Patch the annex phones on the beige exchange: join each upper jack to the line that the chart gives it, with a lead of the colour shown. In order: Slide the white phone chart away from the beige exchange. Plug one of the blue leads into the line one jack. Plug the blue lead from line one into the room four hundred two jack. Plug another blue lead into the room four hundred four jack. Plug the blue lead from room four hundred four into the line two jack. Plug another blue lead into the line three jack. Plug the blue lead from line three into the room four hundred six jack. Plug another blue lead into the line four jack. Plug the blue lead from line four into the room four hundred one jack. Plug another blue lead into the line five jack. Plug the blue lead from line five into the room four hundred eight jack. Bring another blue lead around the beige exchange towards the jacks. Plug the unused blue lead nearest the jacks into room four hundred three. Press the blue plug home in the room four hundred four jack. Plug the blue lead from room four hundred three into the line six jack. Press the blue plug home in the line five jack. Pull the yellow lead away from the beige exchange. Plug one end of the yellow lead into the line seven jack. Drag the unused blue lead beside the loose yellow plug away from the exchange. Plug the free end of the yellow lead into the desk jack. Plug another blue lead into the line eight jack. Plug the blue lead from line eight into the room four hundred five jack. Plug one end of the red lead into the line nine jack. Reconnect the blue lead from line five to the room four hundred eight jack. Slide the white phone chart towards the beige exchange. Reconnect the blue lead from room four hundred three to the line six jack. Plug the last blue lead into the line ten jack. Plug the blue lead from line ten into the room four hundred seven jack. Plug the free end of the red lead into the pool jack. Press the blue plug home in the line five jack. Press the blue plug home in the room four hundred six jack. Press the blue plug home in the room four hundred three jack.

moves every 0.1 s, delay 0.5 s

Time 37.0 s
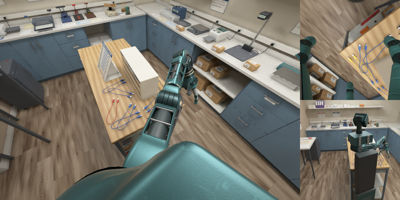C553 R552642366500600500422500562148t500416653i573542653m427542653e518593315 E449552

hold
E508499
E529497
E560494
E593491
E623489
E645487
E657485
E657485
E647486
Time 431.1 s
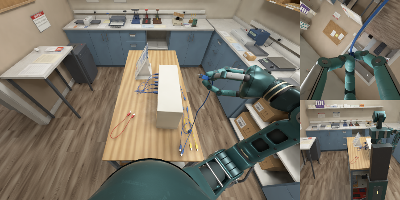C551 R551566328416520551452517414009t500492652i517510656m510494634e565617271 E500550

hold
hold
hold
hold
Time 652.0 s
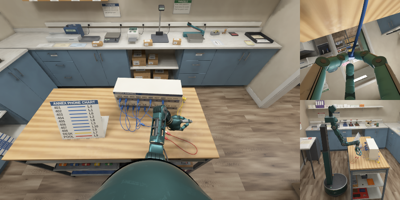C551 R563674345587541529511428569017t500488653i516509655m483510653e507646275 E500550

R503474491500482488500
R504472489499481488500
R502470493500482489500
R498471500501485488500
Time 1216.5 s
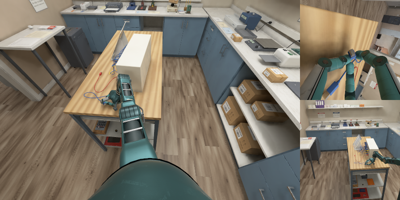C551 R424659374418557507450423539011t500494651i518510655m486508653e481608314 E500550

R501500500495503503500
R501500500494504504500
R502501500493505505500
R501500500493505505500
R500499500494504505500
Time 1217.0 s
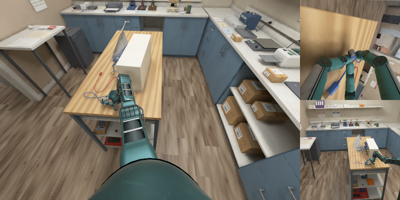C551 R424659374418556507451423540011t500494651i518510655m486508653e481608314 E500550

R500500499494504504500
R501500499495504503500
R501500500497502502500
hold
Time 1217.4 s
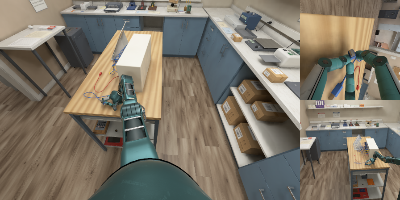C551 R425659374415552508458424550011t500494651i518510655m486508653e483606315 E500550

R500499500499500501500
hold
hold
Rt500490501i505503500
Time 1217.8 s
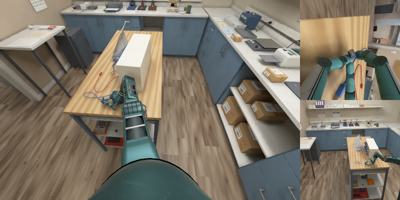C551 R425659374413548509465426558011t500494651i518510655m486508653e484604317 E500550

Rt500487500i511506500
Rt500489498i511506500
Rt500491500i507504500
Rt500499502i500500499
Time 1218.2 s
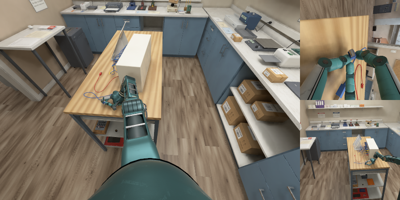C551 R425659374412547508466427559011t500494651i518510655m486508653e484603317 E500550

Rt500503503i497498499
Rt500507502
Rt500503501i499499499
hold
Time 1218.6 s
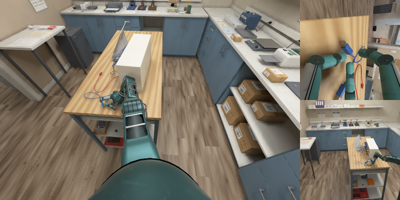C551 R425659374412547508466427559027t500482650i527516655m486508653e484603317 E500550

Rt500499500i500500499
Rt500499499
hold
hold
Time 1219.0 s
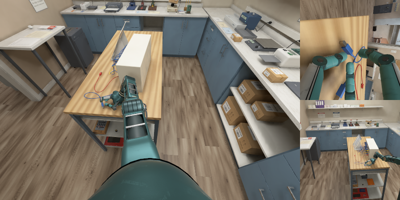C551 R425659374412547508466427559023t500485653i525515654m486508653e484603317 E500550

R500497500e500501498
R500492500e500496498
R500485500e500489498
R500479500e500486498
R500477500e500486497
R500480499e500485498
R500481500e500482499
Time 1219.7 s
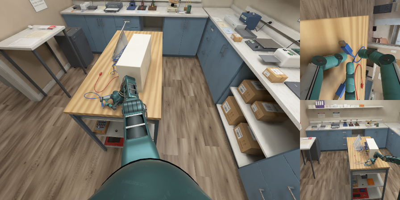C551 R425658374412547508466427559024t500484652i525514653m486508653e484603317 E500550

R500482500e500481499
R500481500e500482499
R500481500e500482499
R500481500e500482499
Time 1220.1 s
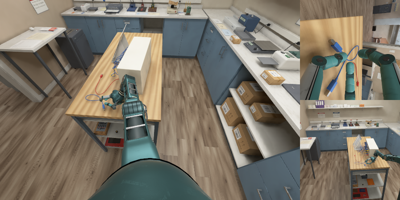C551 R425656374412547508466427559024t500484652i525514653m486508653e484605317 E500550

R500483500e500481500
R500483500e500482499
R500482500e500482499
R500481500e500482499
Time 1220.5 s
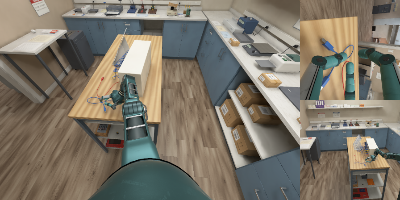C551 R425657374412547508466427559024t500484652i525514653m486508653e484606316 E500550

R500482500e500481499
R500483500e500481500
R500482500e500482499
R500482500e500482499
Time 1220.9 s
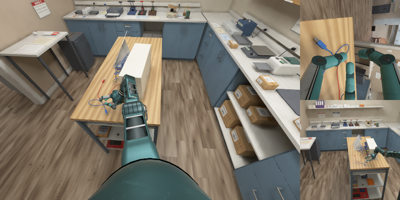C551 R425656374412547508466427559024t500484652i525514653m486508653e484605317 E500550

R500482500e500482499
R500483500e500482499
R500483500e500482499
R500484500e500481500
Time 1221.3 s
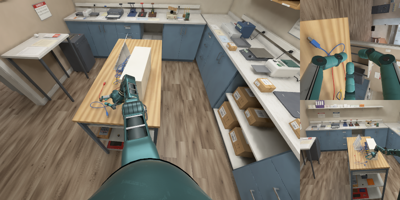C551 R425657374412547508466427559024t500484652i525514653m486508653e484605317 E500550

R500487500e500479501
R500492500e500482501
hold
hold
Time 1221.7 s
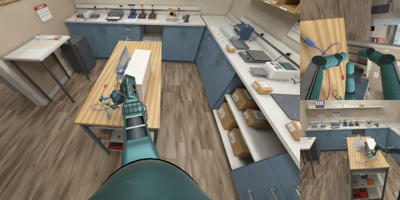C551 R425657374412547508466427559024t500484652i525514653m486508653e484605317 E500550

hold
hold
R502500501501500499500
R509501503502501497500
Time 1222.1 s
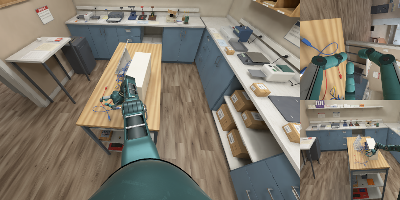C551 R424658374412547508466427559024t500484652i525514653m486508653e484604317 E500550

R518503506504503495500
R529504509506505492500
R538505510507507489500
R541503509508509489500
R540502507508510489500
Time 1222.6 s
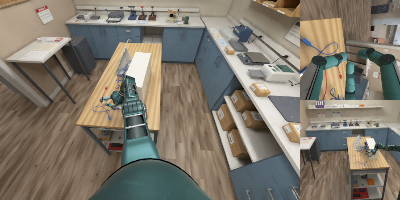C551 R425658374413548508465427558024t500484652i525514653m486508653e484604317 E500550

R539502505508511489500
R537502504508512490500
R536501501507512491500
R535499499507512491500
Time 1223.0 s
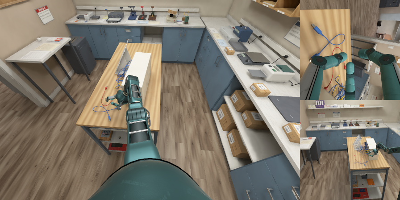C551 R436660378419556518461426555024t500484652i525514653m486508653e488613313 E500550

R535498497507513491500
R535497496507514492500
R534496496507514493500
R533496496507514493500
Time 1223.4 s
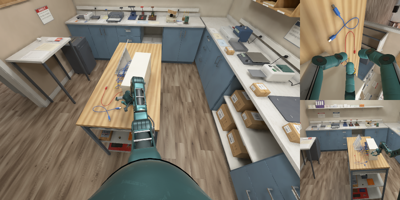C551 R453661381433564536458426553024t500484652i525514653m486508653e493624305 E500550

R534497495507514493500
R534496494508514494500
R534495493508514494500
R533495492507514494500
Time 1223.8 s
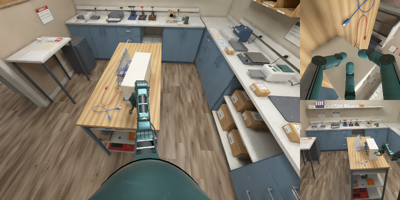C551 R468661381449567554459426553024t500484652i525514653m486508653e496632297 E500550

R533494491507515495500
R533494490507515495500
R534493489507515494500
R534493488507514494500
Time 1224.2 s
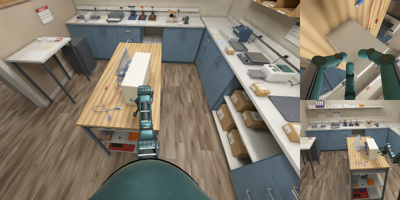C551 R483659379468564570463424553024t500484652i525514653m486508653e499638290 E500550

R534493487507515495500
R534492487507515495500
R535491487507515495500
R536492486507515494500
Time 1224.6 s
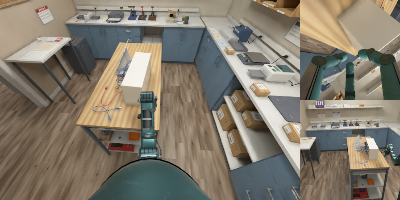C551 R497656376488558581468421552024t500484652i525514653m486508653e501643282 E500550

R536492485507515494500
R535490485507515494500
R535489484506515494500
R534490484506514494500
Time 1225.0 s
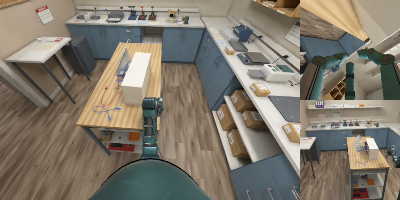C551 R512653371510550586472418550024t500484652i525514653m486508653e502646275 E500550

R526493487505511495500
R516496491503507497500
R507497496502504499500
R502499499
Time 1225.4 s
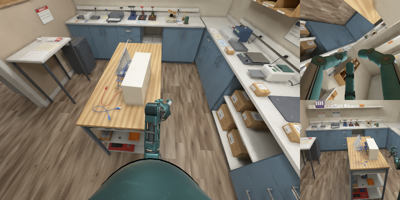C551 R528649366532539586476415547024t500484652i525514653m486508653e503648269 E500550

hold
hold
B500500502
B500500506
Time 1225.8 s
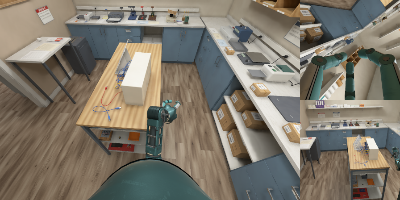C551 R539646360547531583478413545024t500484652i525514653m486508653e504649266 E500550

B500500513
B500500522
R499500500 B500500529
B500500536
R499500500 B500500542
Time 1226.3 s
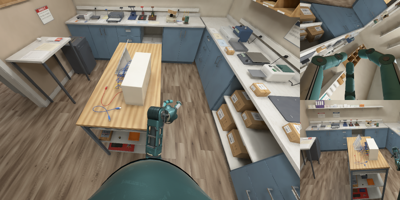C551 R540645360548530582478413545024t500484652i525514653m486508653e504649266 E500550

B500500549
R499500500 B500500555
B500500561
B500500566
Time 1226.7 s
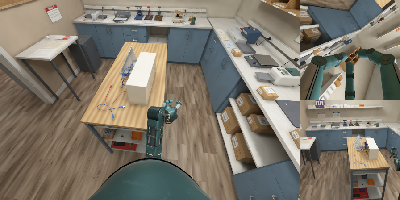C551 R540645360548530582478413545024t500484652i525514653m486508653e504649266 E500550

B500500571
B500500575
R499500500500499500500 B500500579
B500500582
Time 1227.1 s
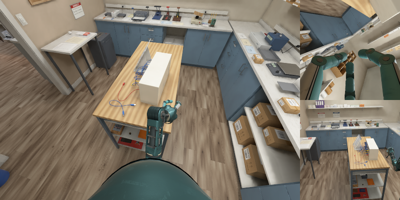C551 R539645360548530582478413545024t500484652i525514653m486508653e504649266 E500550

B500500585
B500500587
B500500588
B500500589
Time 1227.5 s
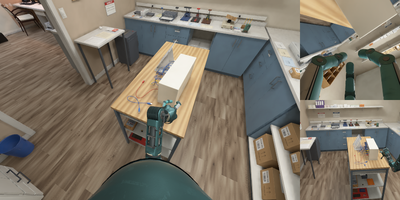C551 R539645360548530582478413545024t500484652i525514653m486508653e504649266 E500550

B500500589
B500500589
B500500588
B500500586
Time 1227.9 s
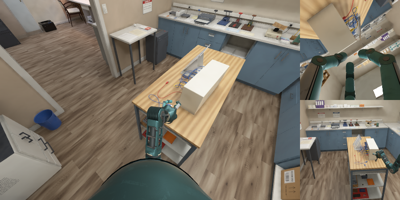C551 R539645360548530583478413544024t500484652i525514653m486508653e504649265 E500550

B500500583
B500500580
B500500577
B500500572
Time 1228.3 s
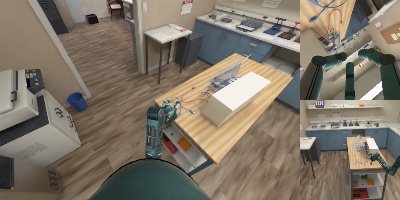C551 R539645360548530582478413544024t500484652i525514653m486508653e504649265 E500550

B500500567
B500500562
R501499500 B500500557
B500500551
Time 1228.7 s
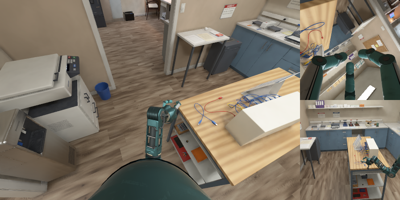C551 R539645360548530582478413544024t500484652i525514653m486508653e504649265 E500550

B500500545
B500500538
R501500499 B500500530
B500500523
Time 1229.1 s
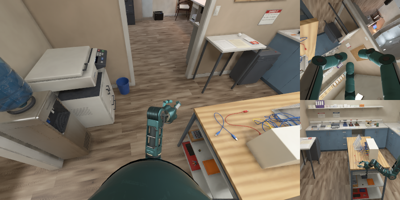C551 R539645360548530582478413544024t500484652i525514653m486508653e504649265 E500550

B500500516
R501500500500501500500 B500500509
B502500503
B506500500
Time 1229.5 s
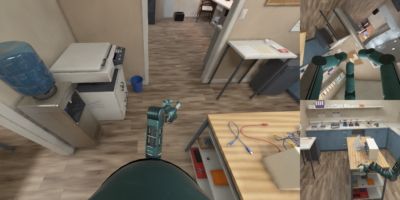C551 R539645360548530583478413544024t500484652i525514653m486508653e504649266 E500550

B514500499
B522500499
B529500500
B536500500
